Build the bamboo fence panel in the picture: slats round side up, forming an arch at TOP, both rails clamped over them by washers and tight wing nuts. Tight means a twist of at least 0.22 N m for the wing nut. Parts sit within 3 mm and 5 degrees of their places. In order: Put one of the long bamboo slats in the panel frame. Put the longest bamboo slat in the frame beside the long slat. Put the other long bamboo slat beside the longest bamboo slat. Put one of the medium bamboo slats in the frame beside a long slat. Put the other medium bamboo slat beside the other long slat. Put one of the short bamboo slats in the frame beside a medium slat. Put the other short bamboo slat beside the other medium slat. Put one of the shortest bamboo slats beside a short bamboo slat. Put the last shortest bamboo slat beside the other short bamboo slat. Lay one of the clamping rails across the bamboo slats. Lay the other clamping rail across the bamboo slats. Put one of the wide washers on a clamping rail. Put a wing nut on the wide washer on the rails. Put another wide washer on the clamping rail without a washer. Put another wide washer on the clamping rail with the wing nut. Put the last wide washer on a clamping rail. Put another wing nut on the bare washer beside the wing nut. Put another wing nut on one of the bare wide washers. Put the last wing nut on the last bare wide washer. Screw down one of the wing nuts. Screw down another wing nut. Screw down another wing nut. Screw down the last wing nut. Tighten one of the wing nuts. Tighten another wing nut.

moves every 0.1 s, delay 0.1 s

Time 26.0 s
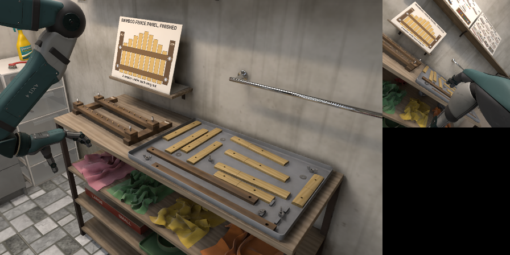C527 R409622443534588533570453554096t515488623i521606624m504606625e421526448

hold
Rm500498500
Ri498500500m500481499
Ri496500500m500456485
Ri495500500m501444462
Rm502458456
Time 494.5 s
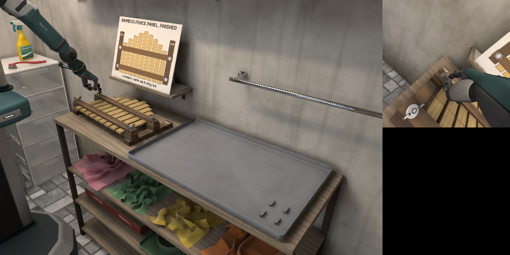C527 R369638610492599489563514576000t533578594i528617618m505540564e320517545

R490501504500498500500i501493503
R491501507500497500500i501492503
R492500509i502492503
R493500512500497500500i502494502
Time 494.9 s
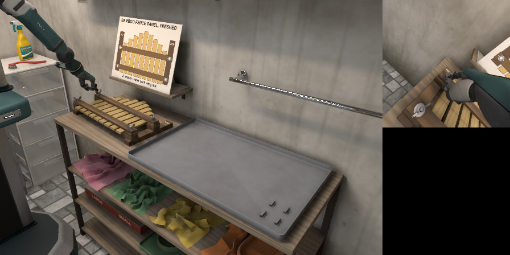C527 R366638610492599489561513578000t533578594i526611621m505540564e319516545

R496500514i503496501
R498500515500498500500i504499500
R501500513i504500500
R504500511500499500500i503503499
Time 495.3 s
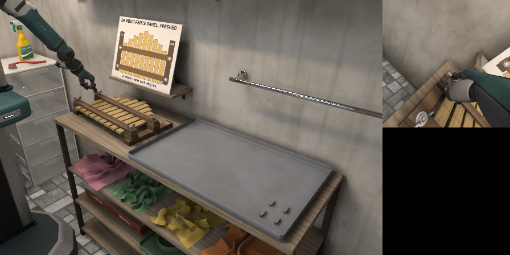C527 R364638615492599489559513580000t533578594i527602623m505540564e319517547

R507500508i502504499
R508499505500500500500i501505499
R506499502i501506499
Ri500506498
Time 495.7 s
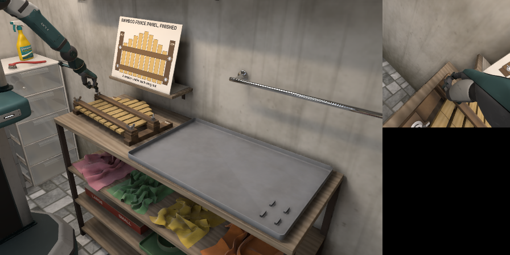C527 R367638618492599489558514580000t533578594i530603624m505540564e320519549

R501500500i500508497
Ri499508497
hold
Ri498505498
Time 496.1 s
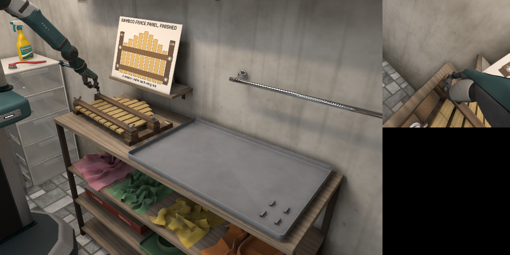C527 R367638618492599489559514580000t533578594i531608622m505540564e320519549

Ri498504498
R502500500500501500500i498504498
R506500500
R509500499500502500500i498502499
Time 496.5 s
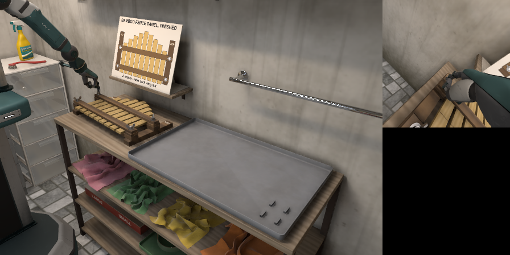C527 R367638618492599489559514580000t533578594i529611621m505540564e320519549

R510500497
R509500493500502500500i498501500
R507500490500503500500
R505500488501503500500i498500500
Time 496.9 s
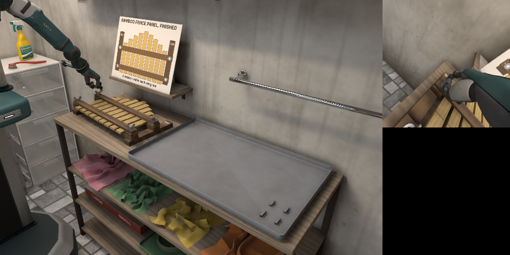C527 R370638618492599489560514579000t533578594i529612620m505540564e322520549

R503500487i498498501
R500500486500502500500i498497501
R497500487
R495500488i498496502
